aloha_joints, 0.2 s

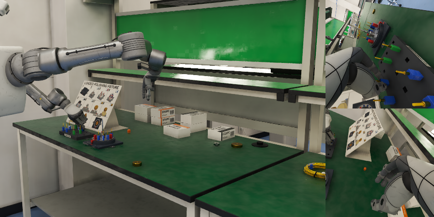R joints 79 85 -79 97 117 -46 -19, 661 -396 242, -5 8 -100, 75 66 2, 40, tips 14 23 134, 26 79 135, 7 79 135, -11 43 71. L joints 77 46 -110 94 -2 8 38, 626 13 42, 45 -23 -86, 31 95 -8, 0, tips 17 -40 134, 18 -62 135, 7 -47 72, -11 -44 63. Torso joints 675. Base. Camera -944 -1372 515, 86 47 -18, 48 -88 0
[1.342, 0.799, -1.918, 1.645, -0.040, 0.138, 0.662, 0.00, 0.017, -0.040, 0.134, 0.018, -0.062, 0.135, 0.007, -0.047, 0.072, -0.011, -0.044, 0.063, 1.372, 1.477, -1.387, 1.701, 2.048, -0.810, -0.330, 0.38, 0.014, 0.023, 0.134, 0.026, 0.079, 0.135, 0.007, 0.079, 0.135, -0.011, 0.043, 0.071, 0.675, 0.000, 0.000, 0.000]

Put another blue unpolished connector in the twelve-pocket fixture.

[1.347, 0.800, -1.920, 1.646, -0.039, 0.139, 0.664, 0.00, 0.022, -0.080, 0.112, 0.026, -0.022, 0.110, 0.007, -0.047, 0.069, -0.011, -0.045, 0.061, 1.372, 1.477, -1.387, 1.702, 2.048, -0.810, -0.330, 0.39, 0.014, 0.022, 0.133, 0.026, 0.079, 0.135, 0.007, 0.078, 0.135, -0.011, 0.043, 0.071, 0.675, 0.000, 0.000, 0.000]
